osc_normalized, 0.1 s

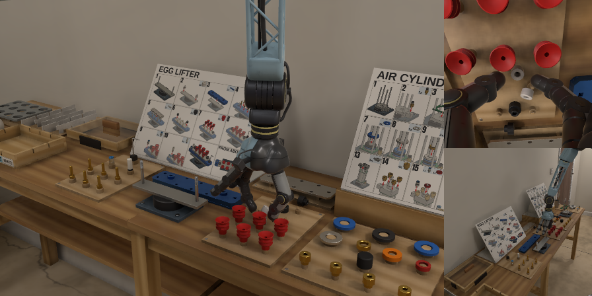R 647 -242 829, 0 0 -100, 19 98 0, 36, tips 0 -31 176, 30 122 159, 0 29 178, -30 122 159. Base. Camera -279 -722 1381, 79 50 -36, 53 -85 -1

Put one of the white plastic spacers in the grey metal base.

[0.002, 0.003, -0.014, 0.000, 0.000, 0.000, 0.52, 0.000, 0.000, 0.000, 0.000, 0.000, 0.000, 0.000, 0.000, 0.000, 0.000, 0.000, 0.000, 0.000, 0.000, 0.000]
